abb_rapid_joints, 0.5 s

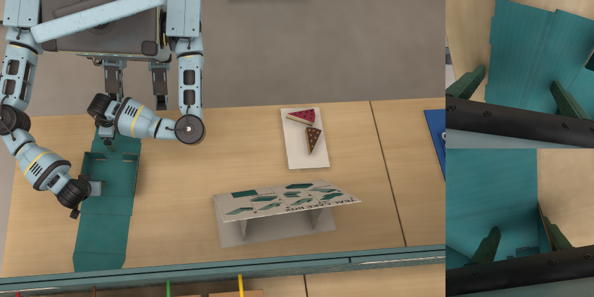R joints 108 12 -87 62 97 -100 -129, 522 -73 758, -42 -1 -91, 2 -100 1, 68. L joints 103 10 -94 118 68 -93 18, 326 -20 755, 4 1 -100, 100 -1 4, 110. Torso joints 336. Base. Camera 904 338 2090, -37 4 -93, -2 100 5
T_ROB_R: MoveAbsJ [107.5,11.5,-87.2,62.4,96.6,-99.9,-129.0], vmax, fine, tool0;
T_ROB_R: g_MoveTo 68.2;
T_ROB_L: MoveAbsJ [103.4,9.7,-94.2,118.1,68.5,-93.4,17.8], vmax, fine, tool0;
T_ROB_L: g_MoveTo 110.0;
Set_torso [335.7];
Set_base [0.0,0.0,0.0];

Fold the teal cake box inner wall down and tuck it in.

T_ROB_R: MoveAbsJ [107.0,10.6,-88.2,61.2,95.6,-99.5,-128.5], vmax, fine, tool0;
T_ROB_R: g_MoveTo 69.7;
T_ROB_L: MoveAbsJ [103.5,10.3,-93.9,117.7,68.3,-92.8,16.8], vmax, fine, tool0;
Set_base [-0.1,-0.1,0.0];
